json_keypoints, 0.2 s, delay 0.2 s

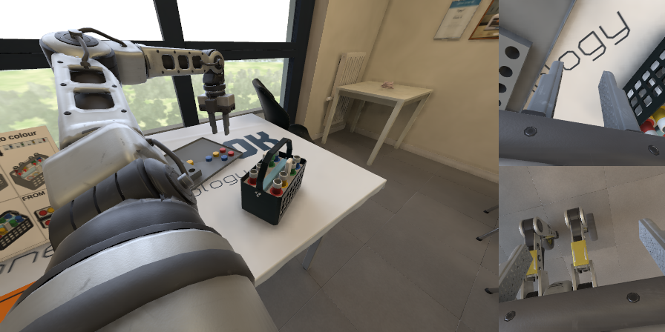R 351 -199 1047, 0 0 -100, 0 -100 0, 110. L 295 601 944, 1 -5 -100, 63 -77 5, 37. Base. Head 58 36. Camera 86 74 1191, 43 69 -59, 85 -53 0
{"right": {"points": [351.1, -198.7, 1166.6, 351.0, -133.6, 1046.6, 350.9, -263.6, 1046.5]}, "left": {"points": [293.2, 607.4, 1063.7, 312.9, 578.7, 945.4, 276.7, 623.2, 942.5]}, "base": [0.0, 0.0, 0.000], "head": [1.012, 0.627]}

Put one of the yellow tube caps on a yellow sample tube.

{"right": {"points": [350.9, -198.2, 1167.0, 350.9, -133.2, 1047.0, 350.9, -263.2, 1047.0]}, "left": {"points": [223.7, 660.8, 1026.3, 253.9, 640.7, 908.3, 223.5, 689.4, 906.2]}, "head": [1.010, 0.627]}
